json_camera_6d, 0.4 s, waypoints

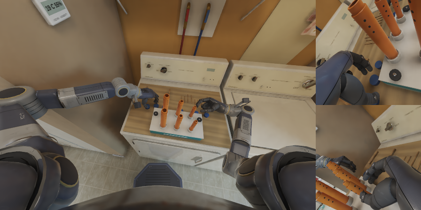R 244 17 604, -93 34 -13, -35 -76 55, 24, tips 14 28 124, 23 66 125, 6 67 125, -10 41 57, -22 41 52. L -43 -6 651, 8 55 83, -86 46 -22, 47, tips 15 -16 125, 24 -78 126, 7 -78 126, -10 -40 66, -21 -39 60. Base. Head 0 55. Camera 1564, 0 -57 -82
{"right": {"position": [0.244, 0.017, 0.604], "rotation": [-0.085, -0.557, -0.826, -0.352, -0.758, 0.548], "gripper": 0.024, "thumb": [0.014, 0.028, 0.124], "index": [0.023, 0.066, 0.125], "middle": [0.006, 0.067, 0.125], "ring": [-0.010, 0.041, 0.057], "little": [-0.022, 0.041, 0.052]}, "left": {"position": [-0.043, -0.006, 0.651], "rotation": [0.505, 0.700, -0.504, -0.860, 0.460, -0.222], "gripper": 0.047, "thumb": [0.015, -0.016, 0.125], "index": [0.024, -0.078, 0.126], "middle": [0.007, -0.078, 0.126], "ring": [-0.010, -0.040, 0.066], "little": [-0.021, -0.039, 0.060]}, "base": [0.000, 0.000, 0.000], "head": [0.000, 0.959]}

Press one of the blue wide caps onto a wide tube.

{"right": {"position": [0.281, 0.009, 0.609], "rotation": [-0.558, -0.297, -0.775, -0.348, -0.764, 0.543], "gripper": 0.041, "thumb": [0.015, 0.019, 0.124], "index": [0.023, 0.075, 0.125], "middle": [0.006, 0.075, 0.125], "ring": [-0.010, 0.040, 0.063], "little": [-0.022, 0.040, 0.058]}, "left": {"position": [-0.013, -0.020, 0.724], "rotation": [0.574, 0.671, -0.469, -0.819, 0.474, -0.324], "gripper": 0.047, "thumb": [0.015, -0.016, 0.125], "index": [0.024, -0.078, 0.126], "middle": [0.007, -0.078, 0.126], "ring": [-0.010, -0.040, 0.066], "little": [-0.021, -0.039, 0.059]}, "base": [0.000, 0.000, 0.000], "head": [-0.002, 0.959]}
